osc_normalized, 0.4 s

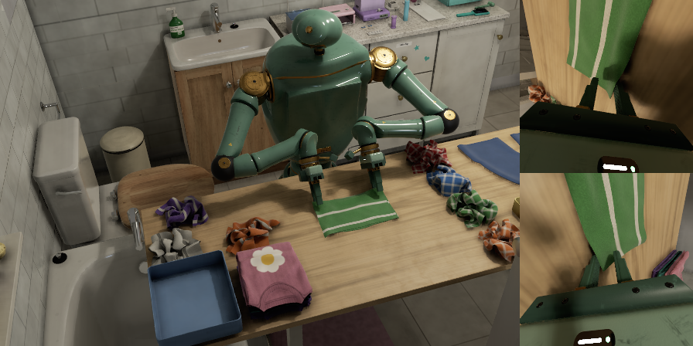R 430 -121 26, 62 0 -79, 79 1 62, 26. L 433 96 26, 61 0 -79, -79 0 -61, 30. Base. Camera 1736 -585 1243, -77 16 -62, 26 96 -7

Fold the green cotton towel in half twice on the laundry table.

[-0.011, 0.001, 0.003, 0.007, 0.013, 0.000, 0.46, -0.012, 0.000, 0.003, 0.000, 0.000, 0.000, 0.46, 0.000, 0.000, 0.000]
